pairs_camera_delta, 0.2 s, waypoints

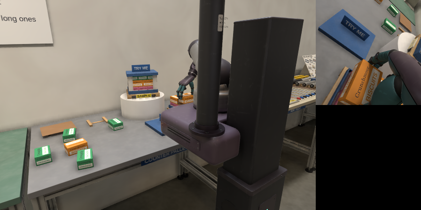R 186 -57 1284, 3 96 29, -86 18 -48, 82, tips 15 0 124, 24 97 125, 6 97 125, -10 43 56, -22 42 51. Base. Camera 1275, -3 -96 -29

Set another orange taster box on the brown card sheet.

position x=+1 y=+4 z=+2 rotation rx=+0.2 ry=+0.0 rz=+0.0 grip=-15 thumb thumb_x=+0 thumb_y=+13 thumb_z=+0 index index_x=+0 index_y=-7 index_z=+1 middle middle_x=+0 middle_y=-6 middle_z=+0 ring ring_x=+0 ring_y=+0 ring_z=+0 little little_x=+0 little_y=+0 little_z=+0 | base forward=+0 left=+0 turn_left=+0.0
